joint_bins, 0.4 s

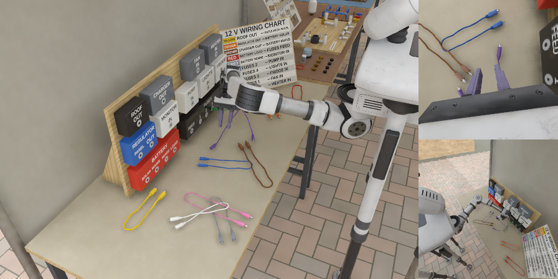R joints -29 106 106 94 85 102 21, 749 -35 93, -7 49 -87, 99 14 0, 28. Torso joints 655. Base. Camera 145 1166 1051, 39 -69 -61, -88 -46 -4

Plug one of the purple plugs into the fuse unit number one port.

141 130 117 136 96 140 63 66 128 128 128 128
